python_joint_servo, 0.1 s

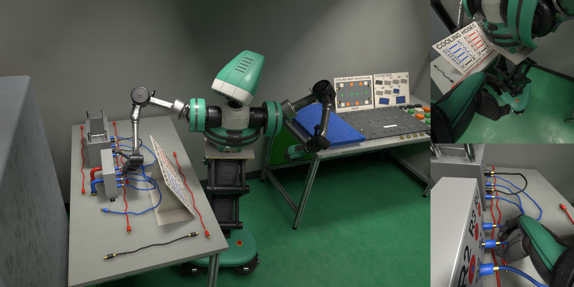R joints 40 114 -83 117 -105 83 31, 93 -602 909, 0 -49 -87, -98 16 -9, 20, tips 15 29 123, 23 64 125, 6 65 125, -10 43 56, -22 42 51. L joints -2 132 0 117 -20 88 94, 254 291 1143, -35 20 -92, 32 94 9, 29, tips 15 -25 124, 24 -69 125, 7 -68 125, -10 -40 66, -21 -39 60. Torso joints 321. Base. Camera 1524 -285 2093, -82 11 -56, 8 99 8
right.servo_j([0.700, 1.994, -1.449, 2.048, -1.830, 1.449, 0.549])
right.gripper.move(0.020)
right.move_thumb(0.015, 0.029, 0.123)
right.move_index(0.023, 0.064, 0.125)
right.move_middle(0.006, 0.065, 0.125)
right.move_ring(-0.010, 0.043, 0.056)
right.move_little(-0.022, 0.042, 0.051)
left.servo_j([-0.035, 2.302, -0.001, 2.050, -0.349, 1.536, 1.643])
left.gripper.move(0.029)
left.move_thumb(0.015, -0.025, 0.124)
left.move_index(0.024, -0.069, 0.125)
left.move_middle(0.007, -0.068, 0.125)
left.move_ring(-0.010, -0.040, 0.066)
left.move_little(-0.021, -0.039, 0.060)
torso.move(0.321)
base.move(0.000, 0.000, 0.000)

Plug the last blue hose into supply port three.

right.servo_j([0.714, 2.010, -1.461, 2.049, -1.794, 1.417, 0.596])
right.gripper.move(0.021)
right.move_thumb(0.015, 0.028, 0.124)
right.move_index(0.023, 0.065, 0.125)
right.move_ring(-0.010, 0.043, 0.059)
right.move_little(-0.022, 0.041, 0.054)
left.move_middle(0.007, -0.069, 0.125)
left.move_little(-0.021, -0.040, 0.059)
